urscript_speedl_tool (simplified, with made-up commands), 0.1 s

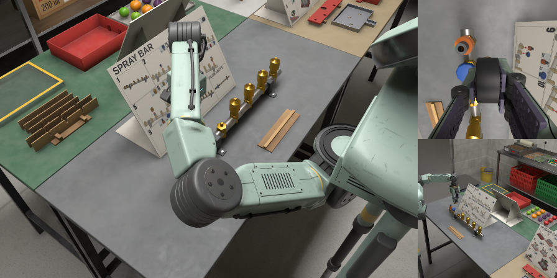R -53 669 671, -1 100 -1, -79 0 61, 21. Base. Camera 830, 0 75 67, 100 0 0

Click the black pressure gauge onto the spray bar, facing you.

speedl(in_tool([-0.228, -0.082, -0.001, -0.01, -0.03, -0.07]), a=5)
rq_move(229)
set_base([0.000, 0.000, 0.00])
